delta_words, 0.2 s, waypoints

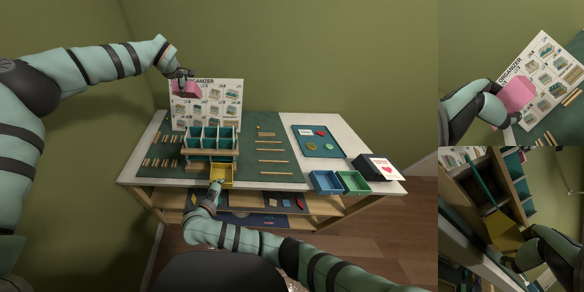R 12 563 291, 42 72 55, 25 -68 69, 5, tips 14 29 104, 17 49 104, 3 44 103. L -144 292 574, 0 100 9, -4 9 -100, 10, tips 12 -27 103, 18 -49 104, 3 -50 103. Base. Camera 1414, 0 73 68, 100 0 0

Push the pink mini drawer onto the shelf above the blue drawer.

R right 2 down 2 away 7 ccw 1 tipright 1 close 5t501512496i500498499m500497499 L right 0 close 10t501491497i500503499m500503499 B500500500
